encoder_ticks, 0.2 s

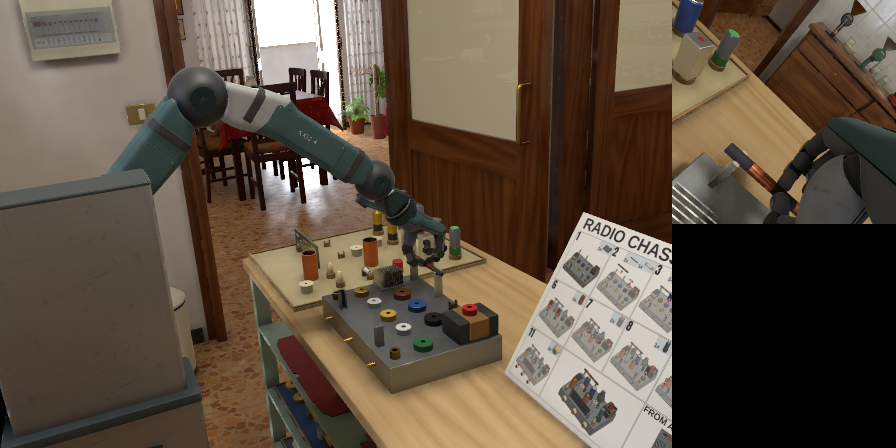R joints 92 36 92 15 -1, 56 -645 917, -1 0 -100, -2 -100 0, 0, tips 17 34 106, 19 53 108, 6 45 63. Torso joints 582. Base. Camera -977 -51 1422, 88 -34 -32, -39 -92 -8
3091,2462,3094,2218,2038,0,17,34,106,19,53,108,6,45,63,582,0,0,2048

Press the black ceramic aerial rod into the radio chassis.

3091,2461,3094,2219,2038,0,17,34,106,19,53,108,6,45,63,582,0,0,2048
